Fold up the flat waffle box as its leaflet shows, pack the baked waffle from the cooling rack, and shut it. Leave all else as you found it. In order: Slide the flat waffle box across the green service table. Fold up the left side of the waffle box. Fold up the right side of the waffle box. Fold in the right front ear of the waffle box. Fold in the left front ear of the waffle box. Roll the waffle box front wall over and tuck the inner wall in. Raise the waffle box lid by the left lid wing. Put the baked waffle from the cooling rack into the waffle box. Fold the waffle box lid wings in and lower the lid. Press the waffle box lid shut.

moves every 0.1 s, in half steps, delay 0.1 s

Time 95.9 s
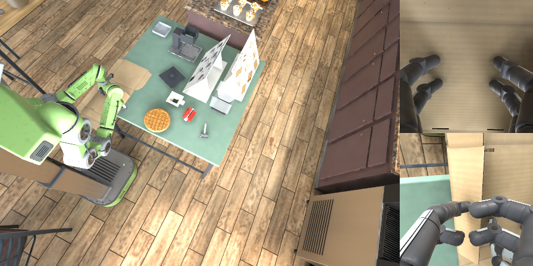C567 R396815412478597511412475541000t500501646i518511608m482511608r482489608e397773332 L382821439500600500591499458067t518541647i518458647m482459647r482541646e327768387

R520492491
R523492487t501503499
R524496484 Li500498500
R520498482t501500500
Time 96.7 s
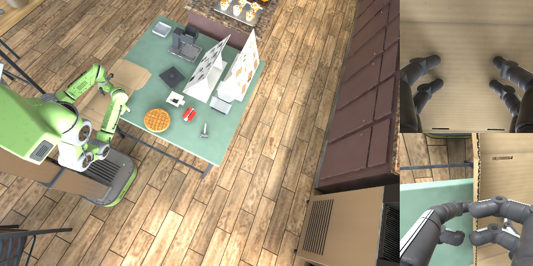C567 R404813405477597512413475541000t501503646i518511608m482511608r482489608e396772327 L381821439500600499591499458066t518541647i518459646m482459646r482541646e327768387

R500502458
R491504458 Li500498501m500506500
R485504459
R482504458
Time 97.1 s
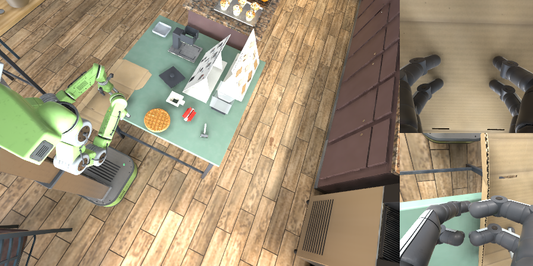C567 R403814394477597512413475541000t500500646i518511608m482511608r482489608e393772317 L381821439500600499591499458066t518541647i518459646m482459646r482541646e327768387

R479504457
R479502457
R480500458
R478502459
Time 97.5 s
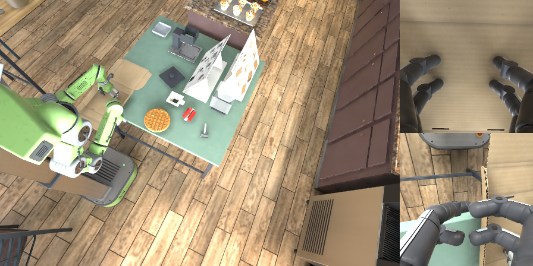C567 R399814385478597512412475541000t500500646i518511608m482511608r482489608e389771307 L381821439501600500591499458067t518541647i518459646m482459646r482541646e327768387

R482502467
R491500482 Lm500505501
Lr500492501
R499500503500500500500
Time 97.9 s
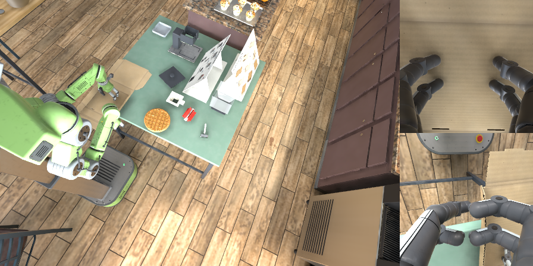C567 R397814380478597512412475541000t500500646i518511608m482511608r482489608e388769302 L381821439501600500591499458067t518541647i518459647m482459647r482541647e327768387

Lr500493501
hold
R495502503 Lm500505500
R486502507
R478502510
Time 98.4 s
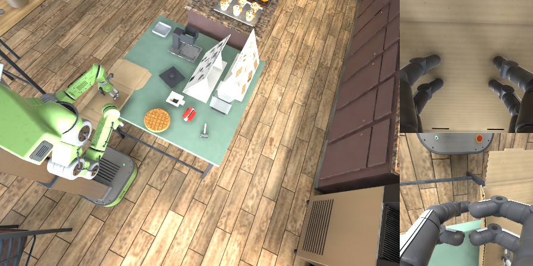C567 R396814381478597512413475541000t500500646i518511608m482511608r482489608e388770302 L381821439501600499591499458067t518541647i518459647m482459647r482540647e327768387

R475500512 Lr500494500
R473500513498504501500
R470502512498516501500 Li500499500
R469502515501524502500
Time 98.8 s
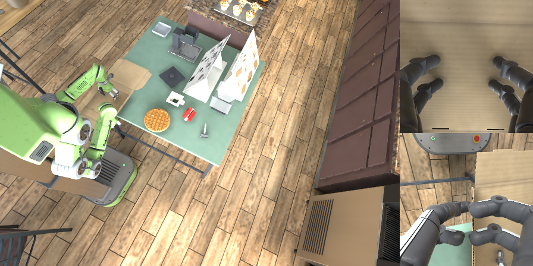C567 R391815383478597511414475544000t500500647i518511608m482511608r482489608e392771302 L381821439501600499591499458067t518541647i518459647m482459647r482540647e327768387

R470500516501528502500
R473500522500528500500 Lm500504500
R479502526500528500500
R486500531500528500500 Lr500495500
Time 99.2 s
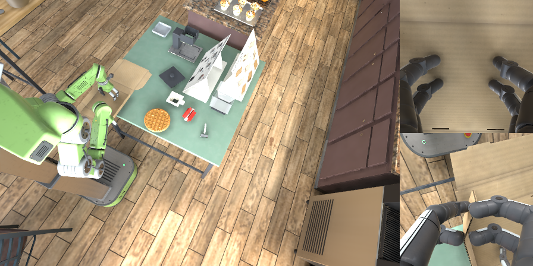C567 R386815386480597515423475558000t500499647i518511608m482511608r482489608e395773302 L381821439501600499591499458067t518541647i518459646m482459646r482540647e327768387

R493500532500528500500
R496500533501528502500 Li500500501
R499502531501528502500
R503502530500526500500
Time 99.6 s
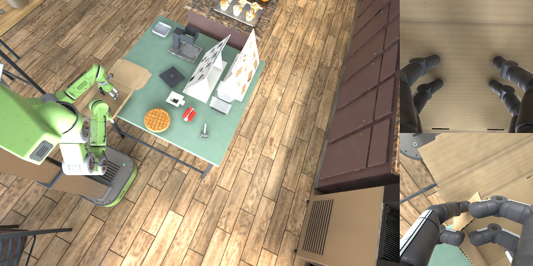C567 R384815393484597519439475575000t500500647i518511608m482511608r482489608e396775307 L381821439501600499591499458067t518541647i518459646m482459646r482541646e326768387

R509500529502520499500 Lm500504501
R510500522500512500500t501501500
R505502511500506500500
R501502502502498499500 Lm500503501
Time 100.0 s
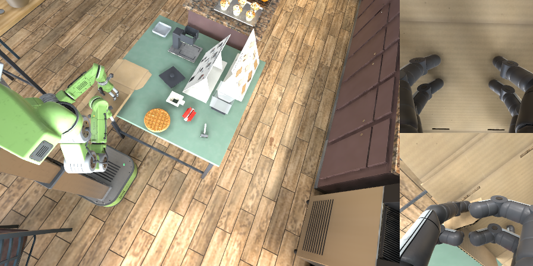C567 R385815398487597521449475582000t501500647i518511608m482511608r482488609e396776310 L381821439501600500591499458066t518541647i518459647m482460647r482541646e327768387

R497500493500490500500t500501500
R495500485500486500500r500502499
R493500481500484500500t499501500
R493500481500484500500 Lr500496501
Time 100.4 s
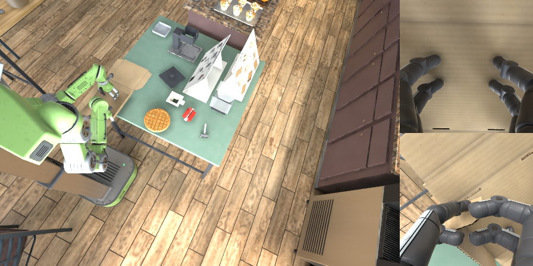C567 R385815396486597521445475580000t501501647i518511608m482511608r482489608e396775309 L381821439500600500591500458066t518541647i518459647m482460647r482541646e327768387

R495500480500484500500
R498500481498482501500 Lm500502501
R499502483498482501500 Lm500502500
R503502483500482500500t500499500
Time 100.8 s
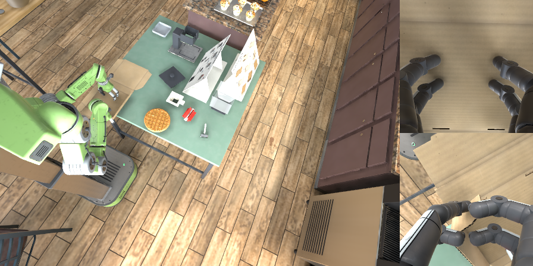C567 R384815392483597519435475571000t500501647i518511608m482511608r482489608e396774305 L381821439501600499591499458067t518541647i518459647m482460647r482540647e327768387

R506500484500482500500
R507500483500482500500
R509500482500484500500
R510500484500484500500r500499500 Lr500497500
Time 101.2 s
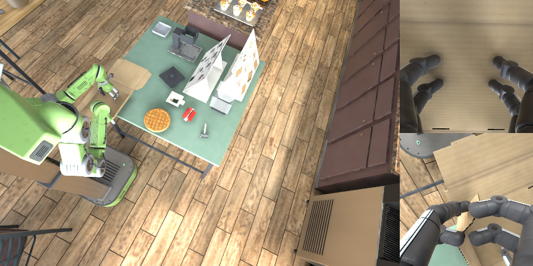C567 R385815388481597517427474563000t500500647i518511608m482511608r482489608e395773303 L381821439501600500591499458067t518541647i518459647m482460647r482540647e326768387

R510500489499484498500 Lm500501500
R510500493499488498500
hold
R500500500 Lm500501501
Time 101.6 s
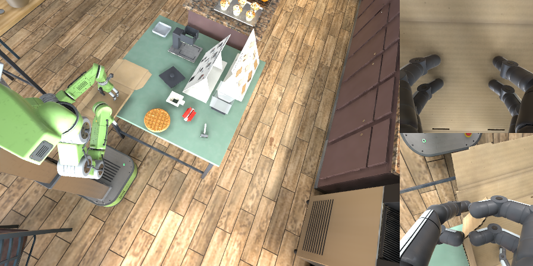C567 R387815385480597515420475555000t500500647i518511608m482511608r482489608e394772301 L381821439501600500591499458067t518541647i518459647m482460646r482540646e326768387

hold
hold
R495500507500506500500 Li500501500r500498501
R489502514500514500500
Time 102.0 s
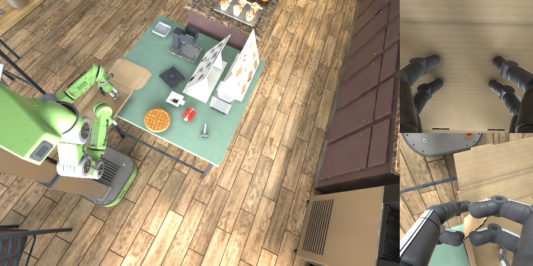C567 R387815385480597515420475555000t500500647i518511608m482511608r482489608e394772301 L381821439500600500591499458067t518541647i518459647m482459646r482540646e327768387

R486502518500518500500
R488500517500518500500 Lm500500501
R491500518500516500500
R493500519500516500500
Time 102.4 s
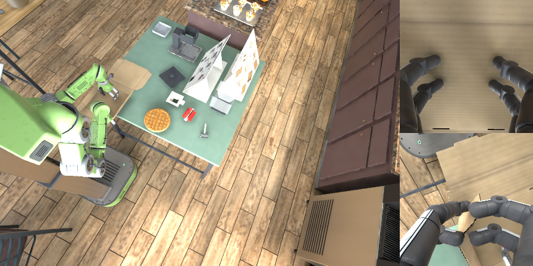C567 R385815388482597517428475564000t500500647i518511608m482511608r482489608e395773303 L381821439501600499591499458066t518541647i518459646m482460646r482541646e327768387

R494500520500518500500
R494500520500520500500
R499500525500522500500
R505500529500524500500
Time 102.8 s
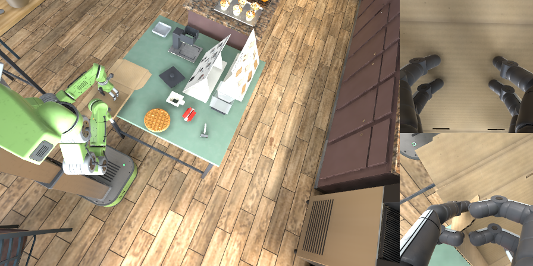C567 R384815393484597519437475574000t500500647i518511608m482511608r482489608e396775306 L381821439501600499591499458067t518541647i518459646m482460646r482541646e327768387

R509498529500522500500t500501499 Lm500499501r500499501
R509500524500516500500
R507500514500508500500
hold
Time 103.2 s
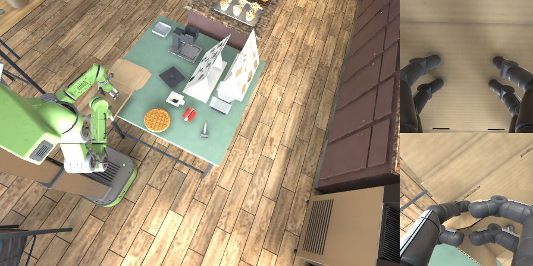C567 R385815398487597521448475582000t500500647i518511608m482511608r482488608e396776310 L381821439501600499591499458067t518541647i518459646m482460646r482541646e327768387

R498502496500494500500r500501500
R494502487500488500500 Li500501501
R491500482500486500500 Lm500498501
R491500480500484500500
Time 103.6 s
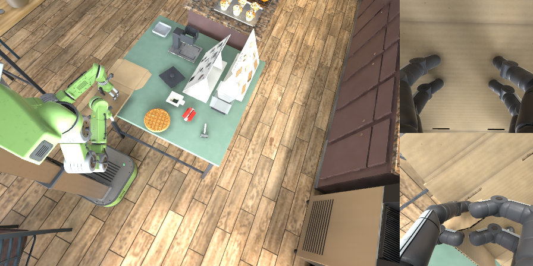C567 R385815396486597520443475579000t500500646i518511608m482511608r482489608e396776308 L381821439501600499591499458066t518541647i518459647m482460647r482541647e327768387

R496500482500484500500
R499502480500484500500
R499500480500482500500 Lr500500501
R499498483498482501500
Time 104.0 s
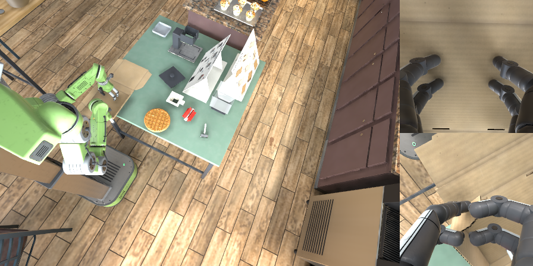C567 R384815392484597519435475572000t500500646i518511608m482511608r482489608e396775306 L381821439501600500591499458067t518541647i518459647m482460647r482540647e327768387

R498494487496480497500
R496488491494478492500
R493482495491478491500 Lm500497501
R494480496491478491500
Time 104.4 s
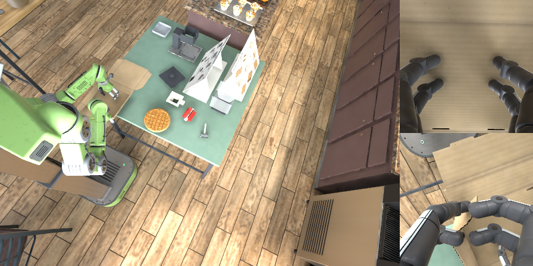C567 R383813389485598514424479562000t500500646i518511608m482511608r482489608e396774305 L381821439501600500591499458067t518541647i518459647m482460647r482540647e327768387

R504472503493478490500
R511464510493478490500 Lr500501501
R513460514493476490500
R512462512493478490500
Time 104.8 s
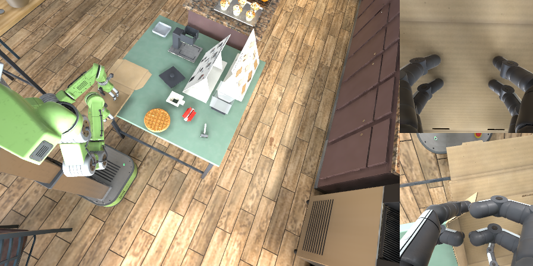C567 R385806389490599507414488549000t500500646i518511608m482511608r482489608e397771312 L381821439501600500591499458067t518541647i518459647m482459647r482540647e327768387

R508476507497486493500
Li500502500
hold
R498500501
R497502499500502500500 Lm500496501
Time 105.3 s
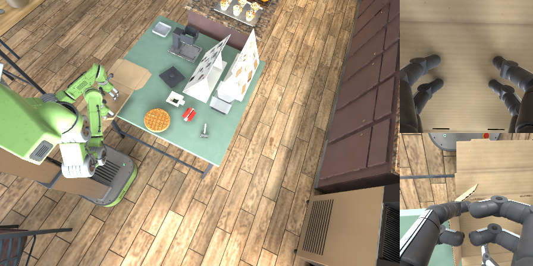C567 R386802390493600504410492542000t500500646i518511608m482511608r482489608e397766316 L381821439501600499591499458066t518541647i518459647m482460647r482540647e327768387

R497518490503508505500e500504476 Lr500502501
R498534481506514513500
R495538476507518514500
R494536478507520514500
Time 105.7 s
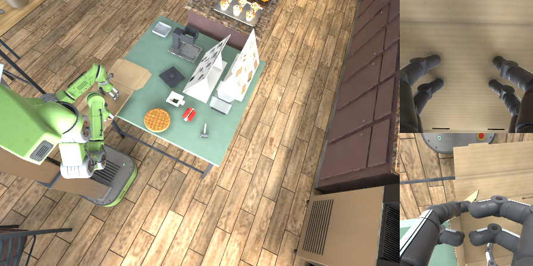C567 R385807388488599507413486548000t500500646i518511608m482511608r482489608e397768311 L381821439501600499591499458066t518541647i518459647m482460647r482541647e327768387

R497530490506518513500 Lm500495500
R499522503506518508500
R502518508504516505500
R502516508504516505500
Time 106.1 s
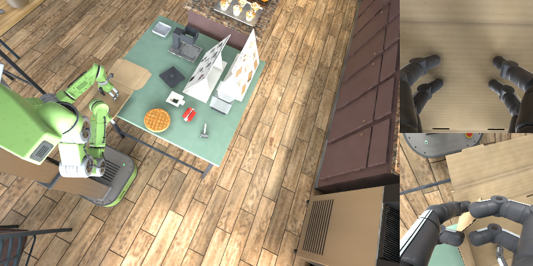C567 R385813386482597514423477559000t500500646i518511608m482511608r482489608e395772303 L381821439501600499591499458067t518541647i518459646m482459646r482540647e326768387

R499510512502518504500
R495504518501520502500
R492500521500520500500 Lm500495501
R492500520500520500500 Lr500503501
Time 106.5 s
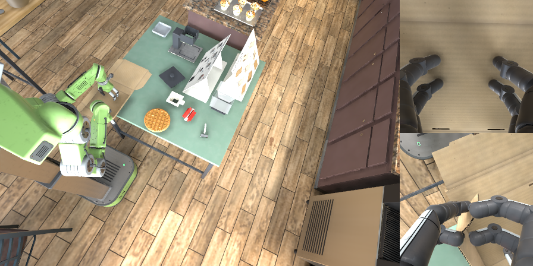C567 R384815389482597518431475568000t500500646i518511608m482511608r482489608e395773303 L381821439501600499591499458067t518541647i518459646m482459646r482540647e326768387

R496500524500524500500
R499500529500528500500
R505500533500530500500
R508500531500530500500t500499501 Lr500503500
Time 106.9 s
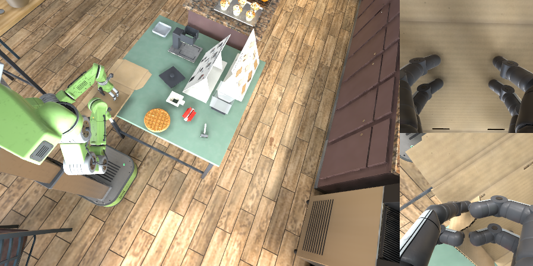C567 R384815395487597521448475582000t500501646i518511608m482511608r482489608e397775308 L381821439501600499591499458067t518541647i518459646m482459646r482541647e326768387

R511500528500528500500
R511502523500526500500
R516502519502522499500 Lm500494501r500503501
R516500515502516499500
